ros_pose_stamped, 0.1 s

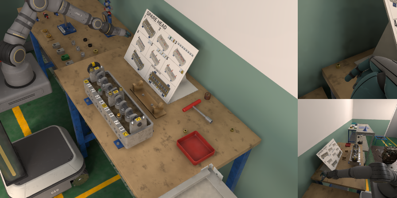R 679 34 66, 57 41 -71, 57 -82 -2, 29, tips 13 10 104, 13 68 106, 5 36 62. Base. Camera -59 -1310 1101, 39 58 -72, 84 -55 2
pose: {position: {x: 0.6789, y: 0.0339, z: 0.0662}, orientation: {x: -0.885, y: -0.272, z: -0.357, w: 0.122}}
gripper: {position: 0.0294}
thumb: {thumb_x: 0.0127, thumb_y: 0.0103, thumb_z: 0.1042}
index: {index_x: 0.0127, index_y: 0.0681, index_z: 0.1055}
middle: {middle_x: 0.0053, middle_y: 0.0365, middle_z: 0.0624}
base: {forward: 0.0000, left: 0.0000, turn_left: 0.000}

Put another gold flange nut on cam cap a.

pose: {position: {x: 0.7023, y: 0.0151, z: 0.0504}, orientation: {x: -0.871, y: -0.203, z: -0.436, w: 0.102}}
gripper: {position: 0.0295}
thumb: {thumb_x: 0.0128, thumb_y: 0.0099, thumb_z: 0.1043}
index: {index_x: 0.0127, index_y: 0.0682, index_z: 0.1056}
middle: {middle_x: 0.0053, middle_y: 0.0365, middle_z: 0.0625}
